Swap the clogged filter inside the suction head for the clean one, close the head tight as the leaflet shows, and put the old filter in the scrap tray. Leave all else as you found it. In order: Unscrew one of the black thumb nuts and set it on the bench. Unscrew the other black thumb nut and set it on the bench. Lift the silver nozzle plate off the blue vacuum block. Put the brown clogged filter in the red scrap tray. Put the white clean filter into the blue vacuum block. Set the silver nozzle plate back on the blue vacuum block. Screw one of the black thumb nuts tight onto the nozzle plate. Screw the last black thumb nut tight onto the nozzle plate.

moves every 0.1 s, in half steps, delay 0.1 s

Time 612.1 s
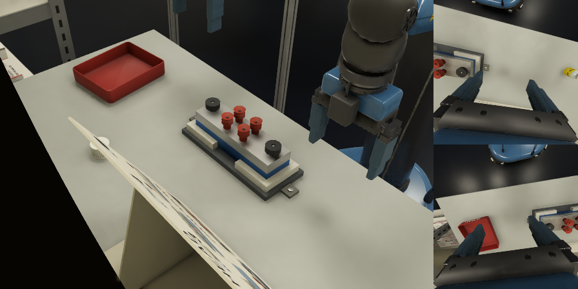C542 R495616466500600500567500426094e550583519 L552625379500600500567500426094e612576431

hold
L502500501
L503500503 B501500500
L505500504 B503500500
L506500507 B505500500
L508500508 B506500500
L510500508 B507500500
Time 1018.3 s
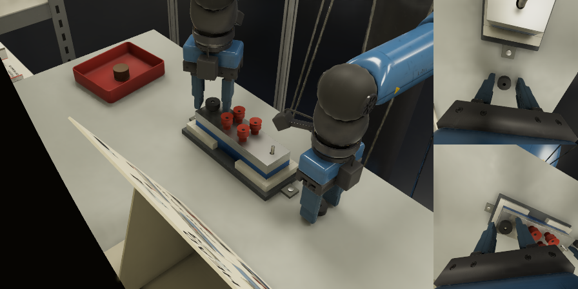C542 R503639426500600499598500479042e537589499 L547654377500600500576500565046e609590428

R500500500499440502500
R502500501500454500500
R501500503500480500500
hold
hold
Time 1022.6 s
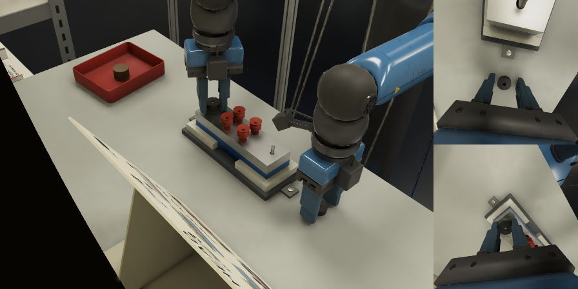C542 R503639426499600498599501517027e537589499 L547654377500600500576500565046e609590428

R500498500500528500500
R500498500500530500500
R500498500500530500500
R500498500500530500500
R500498500500530500500
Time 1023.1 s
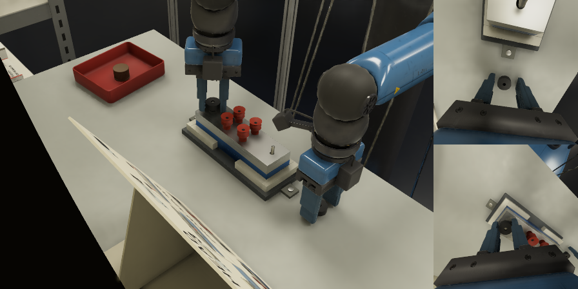C542 R503639426499600498600501492027e537589499 L547654377500600500576500565046e609590428

R500498500500530500500
R500498500500530500500
R500498500500530500500
R500498500498530499500
R500498500498530499500
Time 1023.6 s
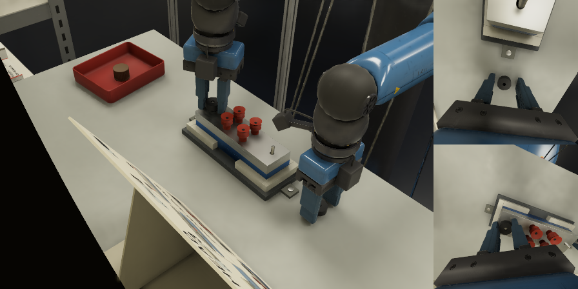C542 R503639426499600499593501464027e537589499 L547654377500600500576500565046e609590428

R500498500501530498500
R500498500501528498500
R500498500498528499500
R500498500498530499500
R500498500498530499500
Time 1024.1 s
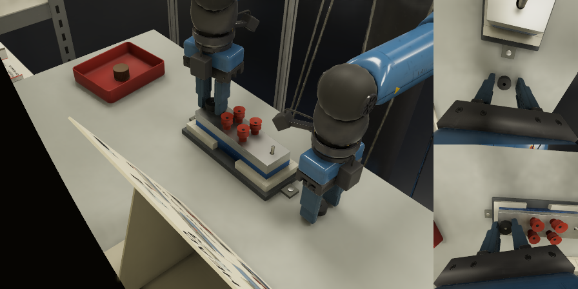C542 R503639426499600499579500439027e537589499 L547654377500600500576500565046e609590428

R500498500500530500500
R500498500500524500500
hold
hold
R501498498500504500500
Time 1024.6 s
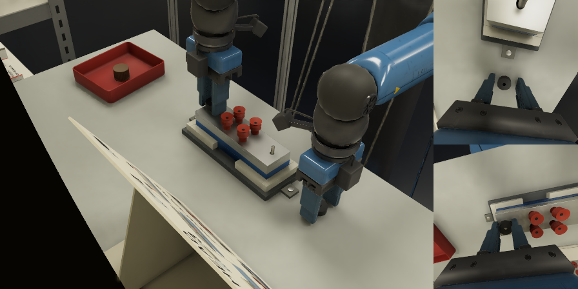C542 R503639426499600499564500423027e537589499 L547654377500600500576500565046e609590428

R500498500498530499500
R500500500498558499500
R502500501498572499500
R502500501498572499500
R500500500499572497500
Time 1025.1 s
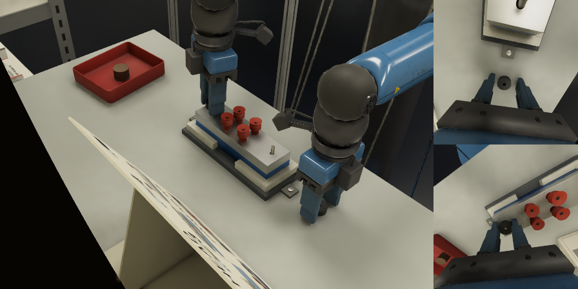C542 R503639426498600499531500405027e537589499 L547654377500600500576500565046e609590428

R500500500499572497500
R500500500498572499500
R500500500498572499500
R500500500498572499500
R500500500498572499500
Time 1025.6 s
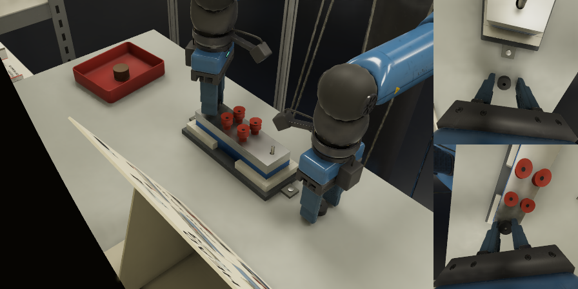C542 R503639426499600500463499407027e537589499 L547654377500600500576500565046e609590428

R500500500498572499500
R500500500498572499500
R500500500500572500500
R500500500500572500500
R500500500498568499500
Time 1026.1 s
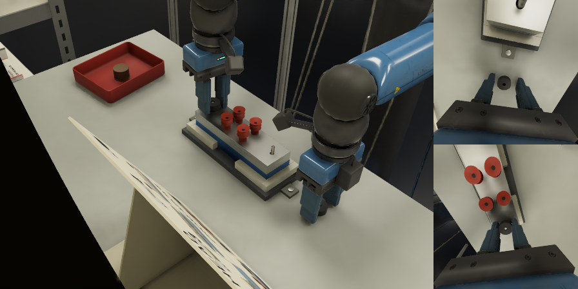C542 R503639426499600500412499452027e537589499 L547654377500600500576500565046e609590428

R500498500498542499500
hold
hold
R500500500500500500515
hold
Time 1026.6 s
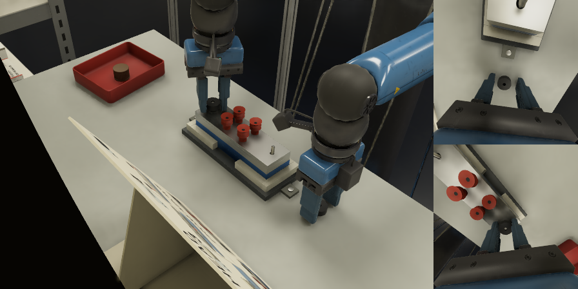C542 R503639426499600499401499483027e537589499 L547654377500600500576500565046e609590428

hold
hold
hold
hold
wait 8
R500498500500486500500
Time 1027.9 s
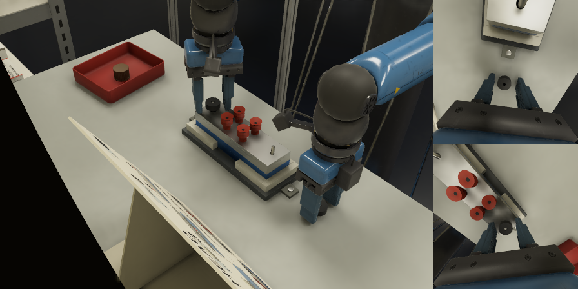C542 R503640426499600499401499483042e537589499 L547654377500600500576500565046e609590428

R500498500500462500500
R500500500500446500500
R502500501500440500500
R502500501502440501500
R500500500501440503500
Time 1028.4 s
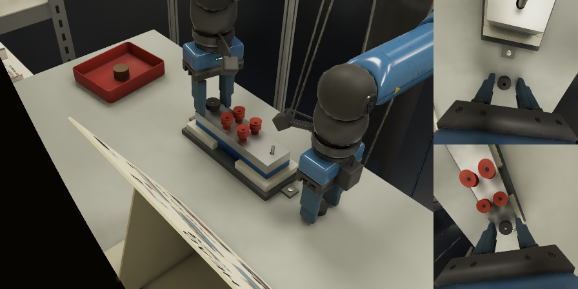C542 R503640426500600499411499454042e537589499 L547654377500600500576500565046e609590428

R500498500499440502500
R500498500500440500500
R500500500500440500500
R500500500500440500500
R500500500502440501500
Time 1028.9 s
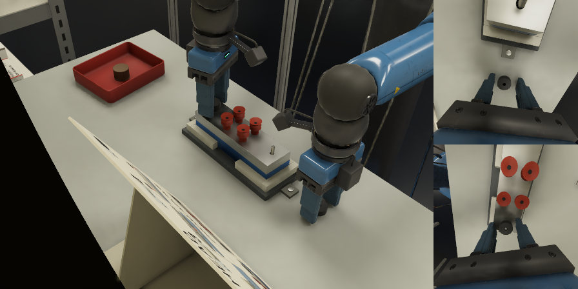C542 R503639426499600499457498410042e537589499 L547654377500600500576500565046e609590428

R500500500502440501500
R500500500500440500500
R500500500500440500500
R500498500500442500500
R500498500500440500500
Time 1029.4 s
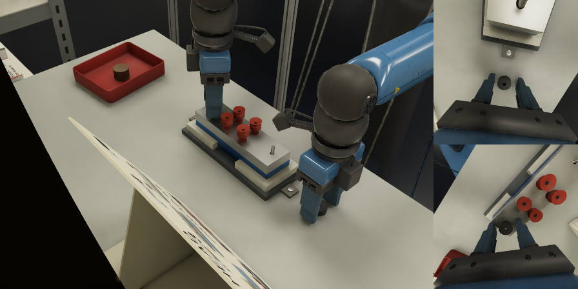C542 R503640426499600499514499401042e537589499 L547654377500600500576500565046e609590428

R500500500501440503500
R500500500501440503500
R502500501500440500500
R502500501500440500500
R500500500500440500500
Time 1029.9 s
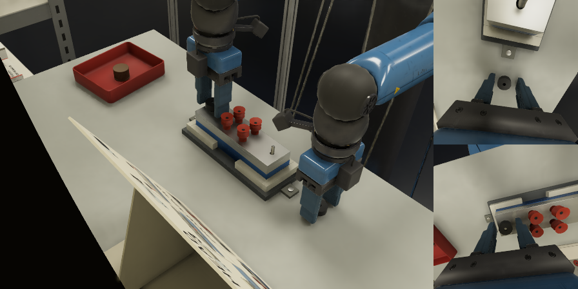C542 R503640426499600499566500425042e537589499 L547654377500600500576500565046e609590428

R500498500502442501500
R499498502502442501500
R499500502500440500500
R500500500500440500500
R500500500499440502500
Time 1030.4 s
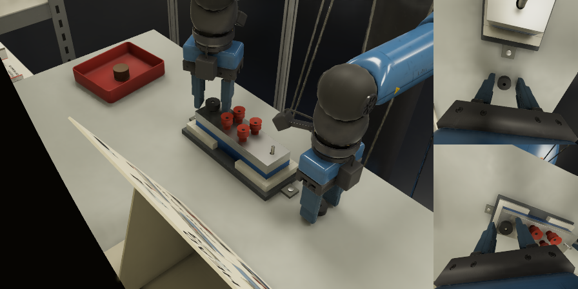C542 R503639426499600499596500473042e537589499 L547654377500600500576500565046e609590428

R500500500499440502500
R502500501502454501500
R501498498500478500500
R501498498500496500500
hold
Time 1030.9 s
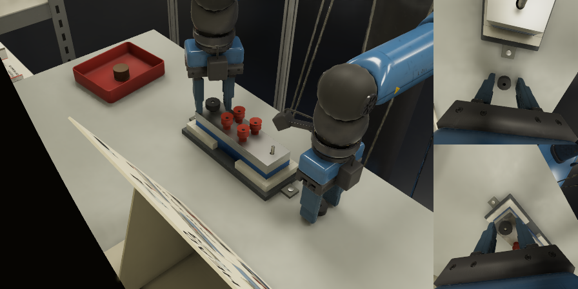C542 R503639426499600499598501517042e537589499 L547654377500600500576500565046e609590428

hold
R499500502
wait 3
R500500500500500500495
hold
hold
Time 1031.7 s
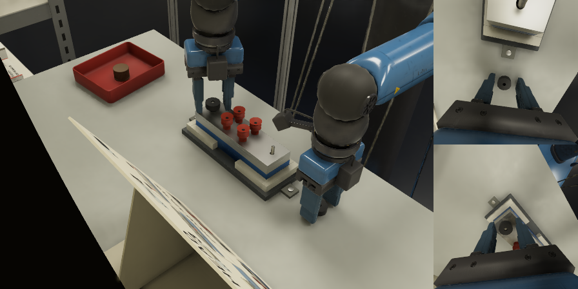C542 R503640426499600499599501517042e537589499 L547654377500600500576500565046e609590428

hold
R500498500500500500495
hold
R500500500500500500495
hold
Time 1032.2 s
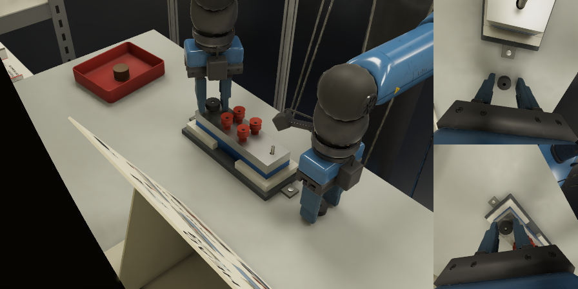C542 R503639426499600499599501517032e537589499 L547654377500600500576500565046e609590428

R500500500500500500495
hold
hold
hold
hold
R500500500500500500505
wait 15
R500500500500518500500
R500500500500550500500
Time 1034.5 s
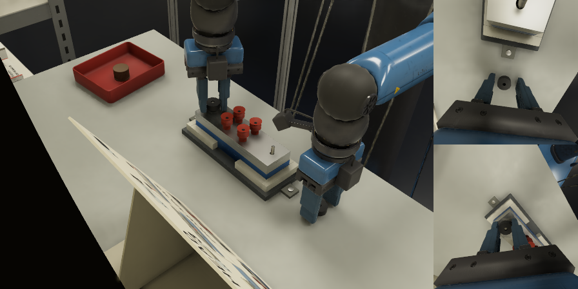C542 R503639426499600499599501517027e537589499 L547654377500600500576500565046e609590428

R500500500498570499500
R500500500498576499500
R500500500498578499500
R500500500498578499500
R500500500499576497500
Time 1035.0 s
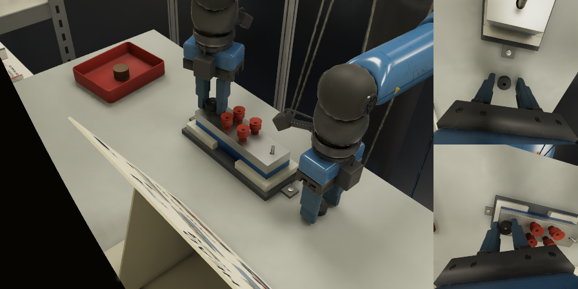C542 R503639426499600499586501449027e537589499 L547654377500600500576500565046e609590428

R500500500499576497500
R500500500498578499500
R500500500498578499500
R500500500498578499500
R500500500498576499500
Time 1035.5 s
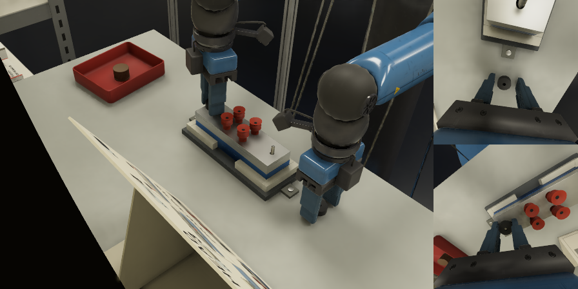C542 R503639426499600499529500404027e537589499 L547654377500600500576500565046e609590428

R500500500498576499500
R500500500498578499500
R500500500498578499500
R500500500496578498500
R500500500496578498500
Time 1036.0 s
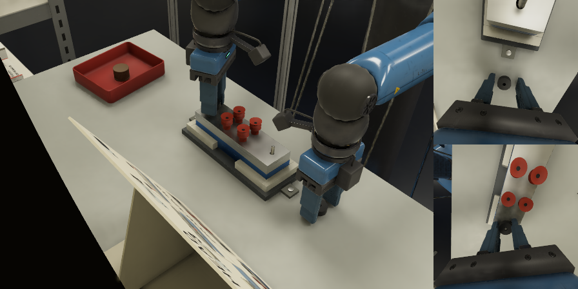C542 R503639426499600500456499410027e537589498 L547654377500600500576500565046e609590428

R500500500498578499500
R500500500500578500500
R500500500500578500500
R500500500498578499500
R500500500498560499500
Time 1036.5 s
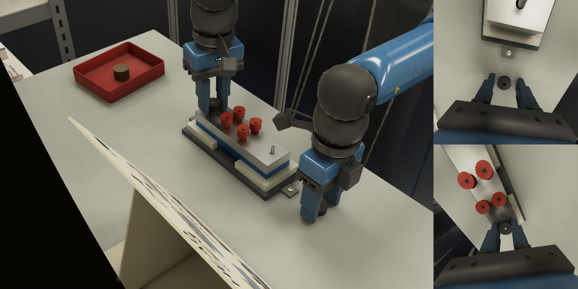C542 R503639426499600500407499464027e537589499 L547654377500600500576500565046e609590428

R500500500500528500500
hold
hold
R500500500500500500515
hold
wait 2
